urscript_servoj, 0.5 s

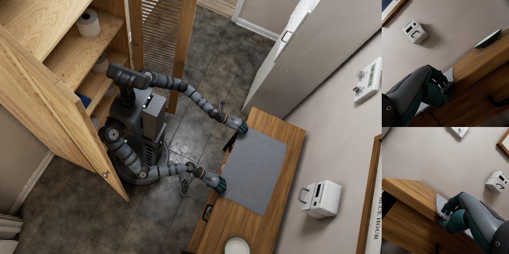R joints -50 33 -130 66 13 -25 -70, -583 -267 815, -68 -3 -73, -73 -3 68, 19, tips 15 30 125, 21 64 126, 4 65 125, -12 63 122, -28 68 109. L joints -51 17 -129 64 23 -39 -72, -584 149 813, -67 4 -74, 74 -5 -67, 22, tips 15 -30 124, 21 -66 125, 4 -66 125, -12 -64 122, -28 -65 109. Torso joints 603. Camera -346 549 2402, 4 -39 -92, -91 -39 13
servoj([-0.8792, 0.5772, -2.2666, 1.1438, 0.2297, -0.4370, -1.2205]) # right
rq_move(205) # right
set_thumb([0.015, 0.030, 0.125]) # right
set_index([0.021, 0.064, 0.126]) # right
set_middle([0.004, 0.065, 0.125]) # right
set_ring([-0.012, 0.063, 0.122]) # right
set_little([-0.028, 0.068, 0.109]) # right
servoj([-0.8932, 0.2941, -2.2491, 1.1241, 0.4041, -0.6878, -1.2579]) # left
rq_move(198) # left
set_thumb([0.015, -0.030, 0.124]) # left
set_index([0.021, -0.066, 0.125]) # left
set_middle([0.004, -0.066, 0.125]) # left
set_ring([-0.012, -0.064, 0.122]) # left
set_little([-0.028, -0.065, 0.109]) # left
set_torso([0.603])

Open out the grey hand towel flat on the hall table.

servoj([-0.9220, 0.5762, -2.2411, 1.1252, 0.1810, -0.4401, -1.1959]) # right
rq_move(255) # right
set_thumb([0.015, 0.039, 0.125]) # right
set_index([0.021, 0.052, 0.126]) # right
set_middle([0.004, 0.055, 0.125]) # right
set_ring([-0.012, 0.054, 0.122]) # right
set_little([-0.028, 0.056, 0.109]) # right
servoj([-0.9231, 0.2931, -2.2460, 1.1186, 0.3645, -0.6946, -1.2285]) # left
rq_move(239) # left
set_thumb([0.015, -0.037, 0.124]) # left
set_index([0.021, -0.057, 0.125]) # left
set_middle([0.004, -0.056, 0.126]) # left
set_ring([-0.012, -0.053, 0.122]) # left
set_little([-0.028, -0.056, 0.109]) # left
